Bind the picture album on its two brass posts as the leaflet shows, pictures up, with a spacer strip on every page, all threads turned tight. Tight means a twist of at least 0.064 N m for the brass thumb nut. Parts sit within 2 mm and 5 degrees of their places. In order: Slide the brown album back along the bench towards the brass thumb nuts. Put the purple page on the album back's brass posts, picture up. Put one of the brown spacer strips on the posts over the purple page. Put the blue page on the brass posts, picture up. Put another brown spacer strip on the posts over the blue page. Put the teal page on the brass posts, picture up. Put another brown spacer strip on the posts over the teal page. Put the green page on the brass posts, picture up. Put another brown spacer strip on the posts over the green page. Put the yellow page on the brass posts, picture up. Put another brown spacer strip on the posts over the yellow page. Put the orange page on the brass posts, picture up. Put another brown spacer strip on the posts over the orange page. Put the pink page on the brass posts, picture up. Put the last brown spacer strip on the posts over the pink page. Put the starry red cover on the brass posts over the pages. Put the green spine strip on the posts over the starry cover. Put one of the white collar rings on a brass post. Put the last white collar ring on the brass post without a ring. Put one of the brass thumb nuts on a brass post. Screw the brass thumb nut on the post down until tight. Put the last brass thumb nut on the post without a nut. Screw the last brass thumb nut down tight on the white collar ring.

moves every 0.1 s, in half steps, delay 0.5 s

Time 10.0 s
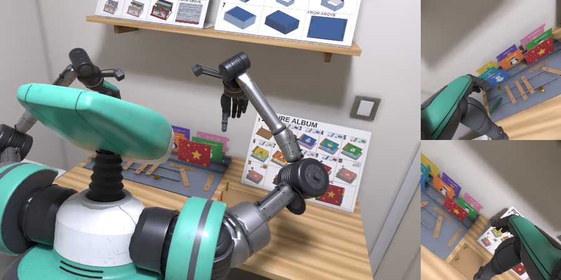C527 R519590462500600500520500598096t515488623i521606624m504606625r487607622l472604602e563600399 L423601478501600500479500402096t515512623i521394624m504394625r487393622l472396602e359612439

hold
R499494497 L499494497
R500482496e500480491 L499482497e502486497
R498468495e501462482 L500466496e502472492
R499454493503500499500e498448478 L499454493503500499500e504462489
R498448495e495446481 L498450495e509460492
R499450497e494446483 L499452497e509460492
R499458502e494452485 L500458500e508462491
R501462503e497454485 L499462502e504462489
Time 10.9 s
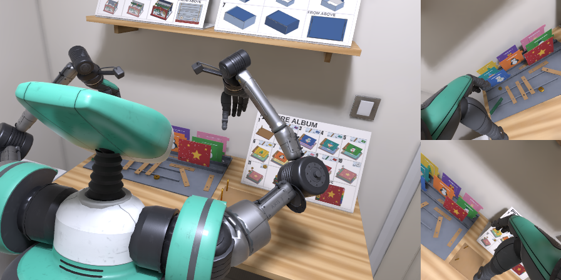C527 R519587462500600500520500598096t515488623i521606624m504606625r487607622l472604602e563598399 L423598478501600500479500402096t515512623i521394624m504394625r487393622l472396602e360611439

R502460501e497454485 L500460500e504460489
R501458498e497454485 L500458500e504460489
R500458500e496452486 L500458500e504458489
R500460500e496454486 L500460500e504460489
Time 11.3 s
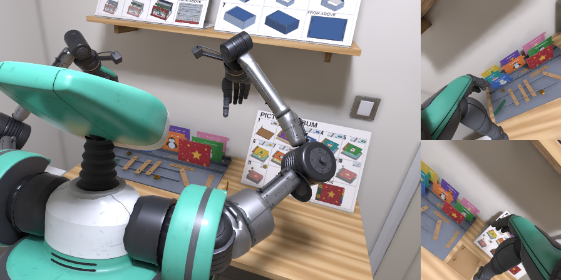C527 R518576461500600501520499598096t515488623i521606624m504606625r487607622l472604602e562586395 L423587477501600501479501402096t515512623i521394624m504394625r487393622l472396602e362602437

R500462500e496454486 L502462501e504460489
R500460500e496452486 L502460501e506458490
R502456501e495450488 L500458500e508458491
R501458503e495450488 L499458502e507460492
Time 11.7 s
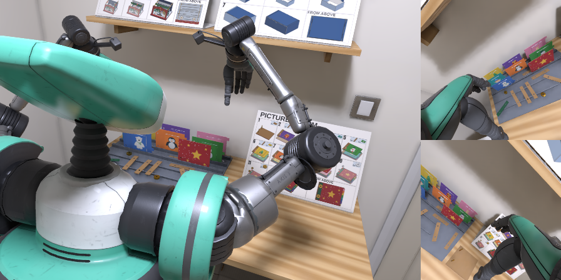C527 R519568461500600501520499598096t515488623i521606624m504606625r487607622l472604602e561576392 L423578477501600501479501402096t515512623i521394624m504394625r487393622l472396602e363593435

R499464502e496456491 L499464502499500502500e507464492
R501468503e497460489 L501470503e507468492
R501472503e500460488 L501472503e505470491
R502486501e500474491 L502484501e507486495
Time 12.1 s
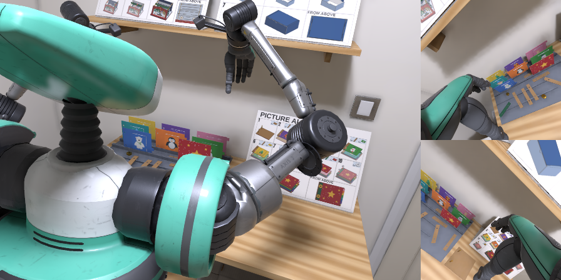C527 R519559461500600501520499598096t515488623i521606624m504606625r487607622l472604602e560566389 L423569477501600501479501402096t515512623i521394624m504394625r487393622l472396602e364585433

R500496500499500502500 Le507500499
R501502503
L499500502
R500496500
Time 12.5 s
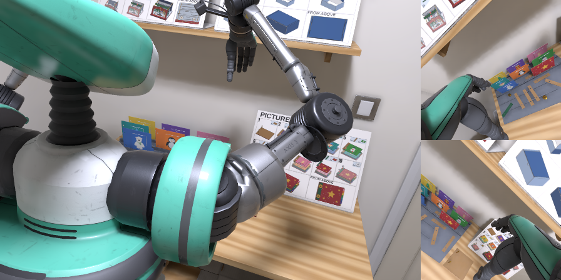C527 R519551462500600501520499598096t515488623i521606624m504606625r487607622l472604602e559556387 L423562478500600501478501402096t515512623i521394624m504394625r487393622l472396602e365577431

hold
hold
Rr500497501
Ri501500500m501500500r500476499l501488505
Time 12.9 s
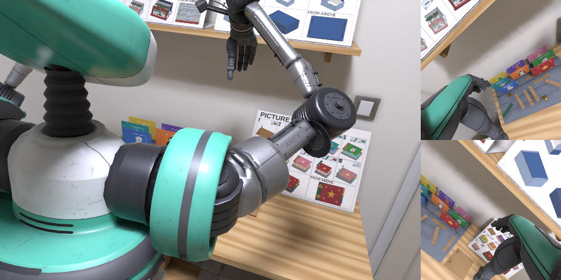C527 R519550462499600500520500598096t515488623i521606624m504606625r487607622l472604602e559553386 L423561478500600501479501402096t515512623i521394624m504394625r487393622l472396602e366575430

Ri502500500m502500500r501442481l505457504
Ri502500500r502442455l507438480
Rr503465451l505452456 L500498500
Rl502481459
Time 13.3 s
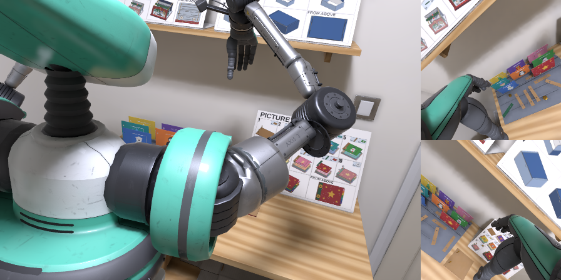C527 R519550462499600500520500598096t515488623i521606624m504606625r487607622l472604602e559553386 L423561478500600501479501402096t515512623i521394624m504394625r487393622l472396602e366575430

Rl500499478
Rl500501493
Rr500501496l501501496
R498502499
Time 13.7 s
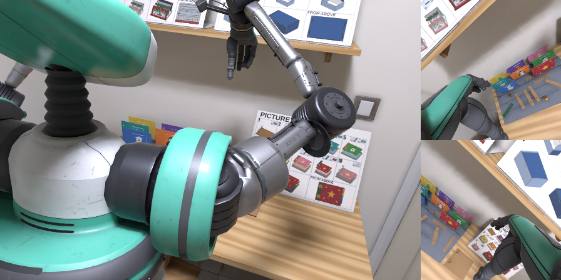C527 R519550462499600500520500598096t515488623i523605624m506606625r489543589l478546594e559553386 L423561478500600501479501402096t515512623i521394624m504394625r487393622l472396602e366575430

R494506499497500505500r500500498
R487514499496498511500r500500499
R480522498495498518500e505506496
R475526495492498523500 Le500498500
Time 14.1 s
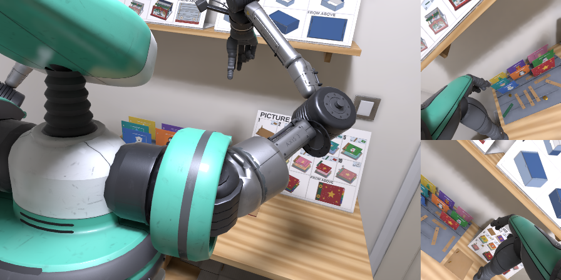C527 R519550462499600500520500598096t515488623i523606624m506606625r490539570l478538561e559553386 L423561478500600501479501402096t515512623i521394624m504394625r487393622l472396602e366575430

R468530491488498530500
R460530489486498536500
R456540484482500540500
R452534480478502547500e511526493
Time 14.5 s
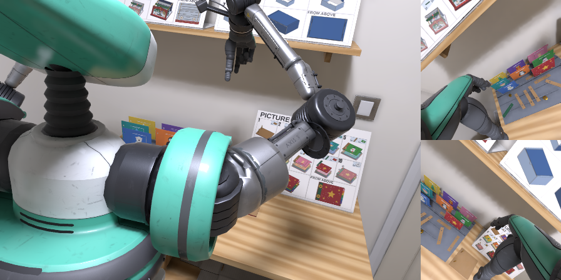C527 R516552462494600498519503598096t515488623i523606624m506606625r490540567l479539559e559554386 L423561478500600501479501402096t515512623i521394624m504394625r487393622l472396602e366575430

R448532478475504552500e514524487 L500498500498500499500
R447526472470506557500e516530484
R445520467463510562500e515538486
R446508465458512566500e515536481
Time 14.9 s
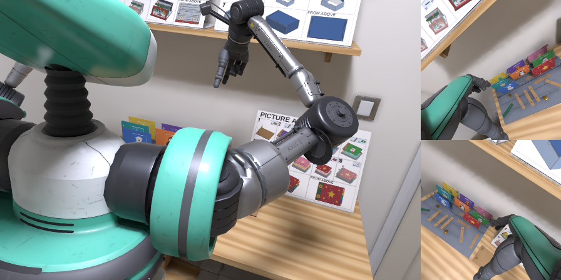C527 R508559460471595489516516597096t515488623i523606624m506606625r490540566l479539559e561557385 L423561478500600501479501402096t515512623i521394624m504394625r487393622l472396602e366575430

R452498468452514569500e516536479
R459484470443518571500e516534477
R470478476435520574500e515538474
R484464484430522575500e515534469
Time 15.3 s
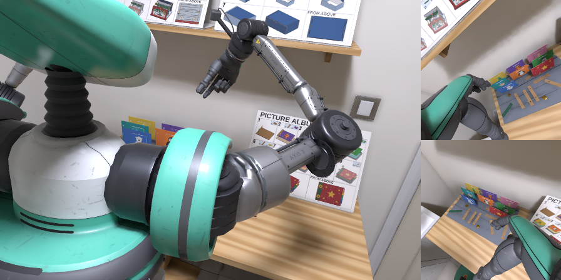C527 R496565454437573473508540591096t515488623i523606624m506606625r490540566l479539559e564563383 L423561478501600500479500402096t515512623i521394624m504394625r487393622l472396602e366575430

R498464495423522576500e515538465
R512464507415520576500e513534468
R529466521409520575500
R545476535404520577500
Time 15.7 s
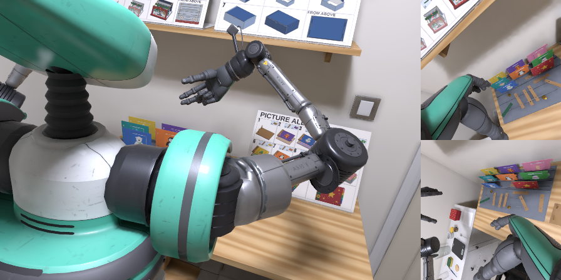C527 R484562447409520464488571569096t515488623i523606624m506606625r490540566l479539559e567571378 L423561478501600500479500402096t515512623i521394624m504394625r487393622l472396602e367576431

R559490545399518576500
R572510552397516577500e510520458
R579530556395512576500e511514456
R585552557394510578500e509516455
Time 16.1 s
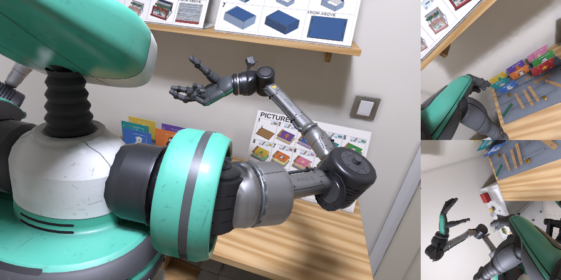C527 R485551447413453488451583526096t515488623i523606624m506606625r490540566l479539559e570578371 L423561478501600500479500402096t515512623i521394624m504394625r487393622l472396602e366575430

R586576555395510581500e509516457
R584594547397510580500
R577612534397508580500
R569622521401506582500
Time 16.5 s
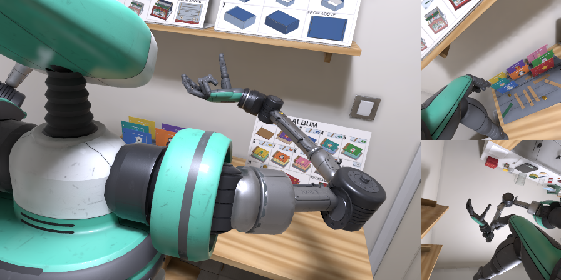C527 R500549460451426546413546482096t515488623i523606624m506606625r490540566l479539559e573584363 L423560478501600500479500402096t515512623i521394624m504394625r487393622l472396602e366575430

R559630506406508580500
R549634491409508579500
R538632478412510579500 L500500500
R526624466417510577500
